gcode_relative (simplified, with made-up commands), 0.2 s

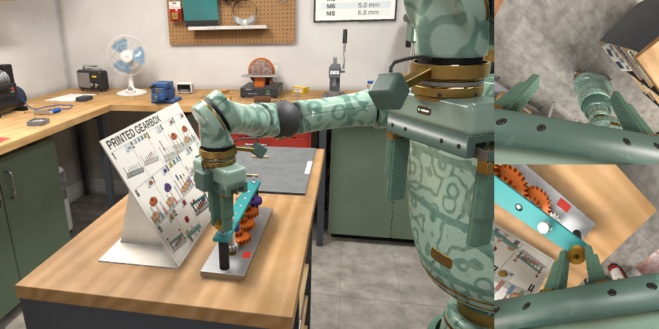R 597 -114 116, 0 0 -100, -32 95 0, 25. L 486 305 295, 0 0 -100, 0 -100 0, 110. Base. Camera 812 644 490, -32 -90 -31, -94 34 -3

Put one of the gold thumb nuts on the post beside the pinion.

T1 G91 G1 X0.4 Y-0.4 Z-5.9 A0.0 B0.0 C0.0 S0.0
